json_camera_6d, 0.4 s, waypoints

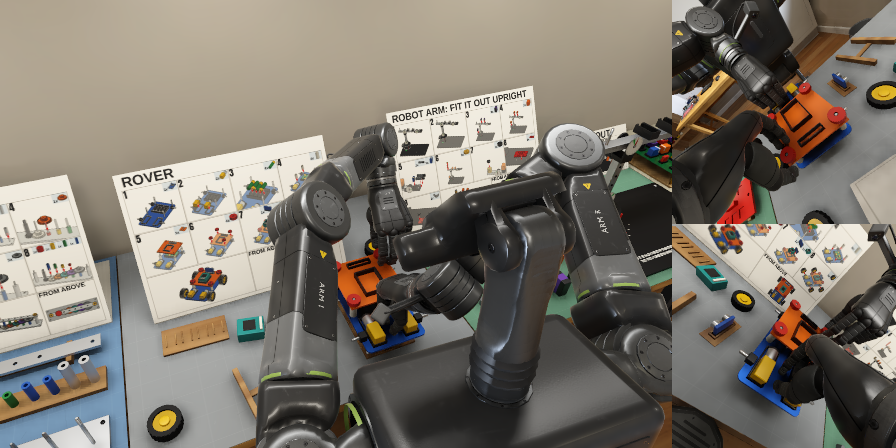R 100 184 860, -1 77 64, -44 -58 68, 2, tips 15 35 125, 15 60 126, 6 44 74, -9 40 67, -21 39 60. L 90 57 958, 0 78 63, -26 -61 75, 36, tips 15 -19 124, 21 -71 126, 4 -69 125, -10 -40 66, -21 -39 60. Base. Camera 758, 0 -77 -64
{"right": {"position": [0.100, 0.184, 0.860], "rotation": [-0.897, 0.274, -0.347, -0.442, -0.582, 0.683], "gripper": 0.002, "thumb": [0.015, 0.035, 0.125], "index": [0.015, 0.060, 0.126], "middle": [0.006, 0.044, 0.074], "ring": [-0.009, 0.040, 0.067], "little": [-0.021, 0.039, 0.060]}, "left": {"position": [0.090, 0.057, 0.958], "rotation": [-0.966, 0.160, -0.204, -0.259, -0.605, 0.753], "gripper": 0.036, "thumb": [0.015, -0.019, 0.124], "index": [0.021, -0.071, 0.126], "middle": [0.004, -0.069, 0.125], "ring": [-0.010, -0.040, 0.066], "little": [-0.021, -0.039, 0.060]}, "base": [0.000, 0.000, 0.000]}

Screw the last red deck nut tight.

{"right": {"position": [0.102, 0.191, 0.865], "rotation": [-0.897, 0.281, -0.342, -0.442, -0.576, 0.687], "gripper": 0.006, "thumb": [0.014, 0.031, 0.126], "index": [0.012, 0.063, 0.127], "middle": [0.006, 0.044, 0.074], "ring": [-0.009, 0.040, 0.067], "little": [-0.021, 0.039, 0.060]}, "left": {"position": [0.092, 0.058, 0.956], "rotation": [-0.841, 0.342, -0.420, -0.541, -0.516, 0.664], "gripper": 0.035, "thumb": [0.015, -0.019, 0.124], "index": [0.021, -0.071, 0.126], "middle": [0.004, -0.069, 0.125], "ring": [-0.010, -0.040, 0.066], "little": [-0.021, -0.039, 0.060]}, "base": [0.000, 0.000, 0.000]}
